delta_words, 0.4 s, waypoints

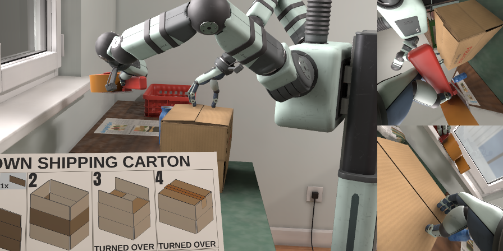R 61 305 1703, -1 100 0, -100 -1 4, 46, tips 12 11 105, 18 69 105, 3 69 105, -10 71 102. L -154 223 1523, -34 56 75, -91 1 -42, 15, tips 14 -25 104, 19 -53 105, 3 -53 105, -10 -51 102. Base. Camera 1274, 1 22 98, 100 -4 0

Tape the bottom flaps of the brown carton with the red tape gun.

R left 9 down 3 away 4 cw 2 open 2t500499500i500501500m500500500r500500500 L up 1 tipaway 0 close 15t499460477i497524489m501512495r501505499 B489488516
